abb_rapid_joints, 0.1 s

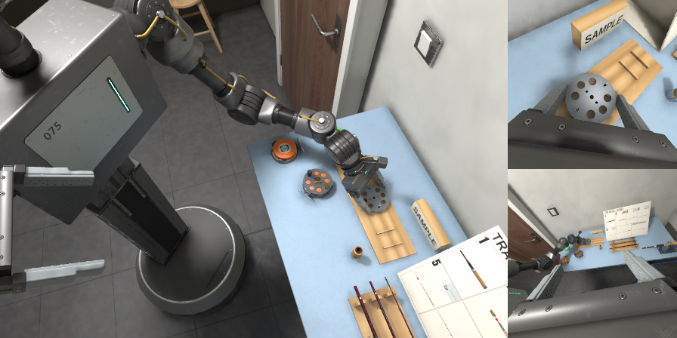R joints 131 55 -59 144 -69 21 -22, 366 -160 629, 54 61 -58, 75 -66 -1, 110. L joints 22 16 0 73 -31 -49 -156, 668 340 28, 64 -8 -77, -13 -99 0, 89. Torso joints 914. Base. Camera 643 -173 999, -31 39 -87, 87 49 -9
T_ROB_R: MoveAbsJ [131.2,54.6,-59.1,143.8,-68.7,21.0,-22.2], vmax, fine, tool0;
T_ROB_R: g_MoveTo 110.0;
T_ROB_L: MoveAbsJ [21.7,16.0,-0.2,72.7,-31.5,-49.0,-155.7], vmax, fine, tool0;
T_ROB_L: g_MoveTo 88.8;
Set_torso [913.7];
Set_base [0.0,0.0,0.0];

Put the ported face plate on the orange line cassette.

T_ROB_R: MoveAbsJ [131.3,54.6,-59.0,143.8,-68.7,21.2,-22.1], vmax, fine, tool0;
T_ROB_L: MoveAbsJ [20.4,17.9,0.6,80.2,-38.5,-53.1,-147.9], vmax, fine, tool0;
T_ROB_L: g_MoveTo 78.9;
